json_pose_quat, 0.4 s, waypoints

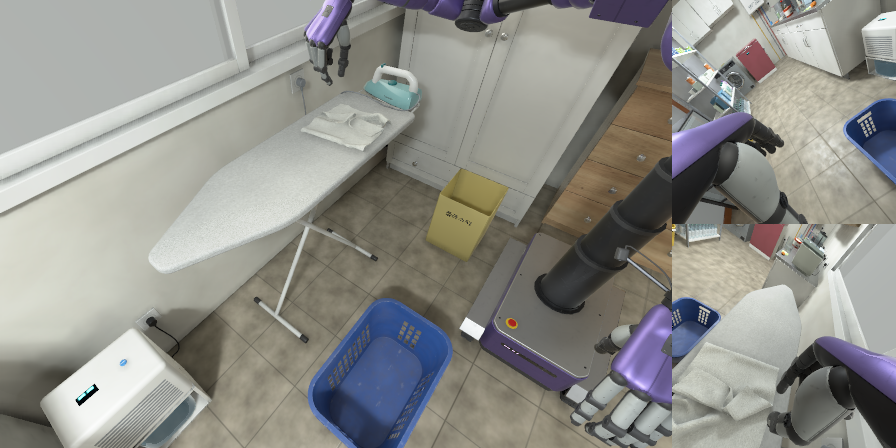R 243 -1101 1057, -14 2 -99, 97 -18 -14, 20, tips 26 49 217, 34 114 219, 5 76 131, -17 70 116, -37 68 104. L 662 -5 792, 0 0 -100, -100 0 0, 168, tips 26 18 216, 37 -182 218, 7 -183 219, -22 -184 213, -49 -181 180. Camera 1195 -330 1591, -51 -42 -75, -62 78 -1
{"right": {"position": [0.243, -1.101, 1.057], "rotation": [0.052, -0.766, -0.639, 0.047], "gripper": 0.020, "thumb": [0.026, 0.049, 0.217], "index": [0.034, 0.114, 0.219], "middle": [0.005, 0.076, 0.131], "ring": [-0.017, 0.070, 0.116], "little": [-0.037, 0.068, 0.104]}, "left": {"position": [0.662, -0.005, 0.792], "rotation": [0.001, 0.707, -0.707, 0.000], "gripper": 0.168, "thumb": [0.026, 0.018, 0.216], "index": [0.037, -0.182, 0.218], "middle": [0.007, -0.183, 0.219], "ring": [-0.022, -0.184, 0.213], "little": [-0.049, -0.181, 0.180]}}

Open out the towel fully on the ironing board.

{"right": {"position": [0.281, -1.055, 0.991], "rotation": [-0.002, -0.676, -0.737, 0.003], "thumb": [0.026, 0.048, 0.217], "index": [0.035, 0.115, 0.220], "middle": [0.002, 0.076, 0.130], "little": [-0.037, 0.069, 0.104]}, "left": {"position": [0.662, -0.005, 0.791]}}
